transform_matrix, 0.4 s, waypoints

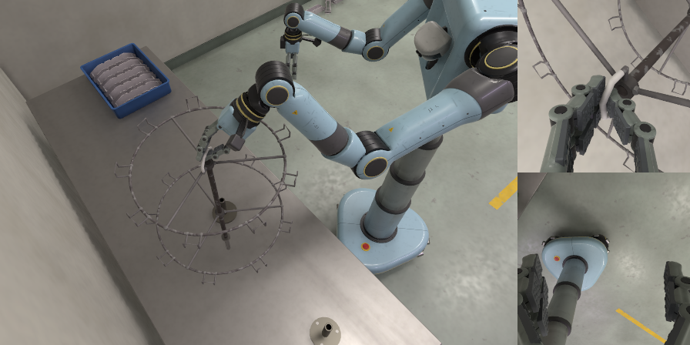R 517 -240 299, 0 0 -100, 0 -100 0, 104. L 671 476 641, 66 24 -71, -75 19 -64, 0. Camera 465 938 1268, 10 -56 -82, -99 -12 -4
right matrix: 1.000 0.000 -0.002 0.517 0.000 -1.000 0.000 -0.240 -0.002 0.000 -1.000 0.299; gripper: 0.104
left matrix: 0.019 -0.748 0.663 0.671 -0.952 0.190 0.242 0.476 -0.306 -0.636 -0.709 0.641; gripper: 0.000

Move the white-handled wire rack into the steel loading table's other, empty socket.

right matrix: 1.000 0.000 0.000 0.516 0.000 -1.000 0.000 -0.241 0.000 0.000 -1.000 0.300
left matrix: 0.224 -0.771 0.597 0.574 -0.924 0.028 0.383 0.588 -0.312 -0.637 -0.705 0.645
